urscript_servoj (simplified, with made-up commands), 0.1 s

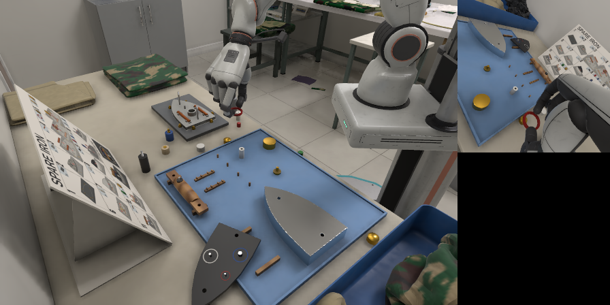R joints 2 12 123 40 52 -124, 527 114 92, 1 0 -100, 38 93 0, 17, tips 24 40 154, 25 92 156, 9 63 92, -14 60 81, -31 59 74. Torso joints 466. Base. Camera 475 902 551, 7 -79 -61, -100 -8 -2
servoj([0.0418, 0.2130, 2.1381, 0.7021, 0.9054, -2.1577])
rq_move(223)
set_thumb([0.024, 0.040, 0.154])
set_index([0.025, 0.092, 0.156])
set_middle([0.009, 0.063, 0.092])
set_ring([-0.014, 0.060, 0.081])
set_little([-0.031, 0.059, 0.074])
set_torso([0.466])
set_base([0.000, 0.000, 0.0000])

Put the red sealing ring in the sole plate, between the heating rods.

servoj([0.0878, 0.3333, 1.9276, 0.5268, 1.1011, -2.2244])
rq_move(250)
set_thumb([0.025, 0.043, 0.153])
set_index([0.025, 0.089, 0.155])
set_ring([-0.015, 0.060, 0.081])
set_little([-0.030, 0.059, 0.074])
